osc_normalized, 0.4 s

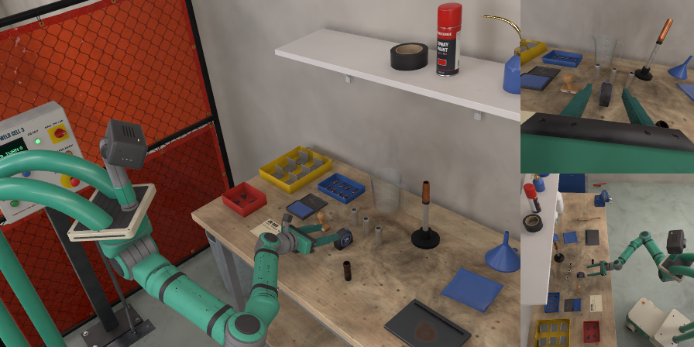R 607 330 108, 66 65 -38, 71 -71 0, 72. Camera 728 -1060 1280, -19 82 -54, 98 12 -16

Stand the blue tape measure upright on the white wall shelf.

[0.179, 0.167, -0.240, 0.013, -0.003, 0.001, -0.08]
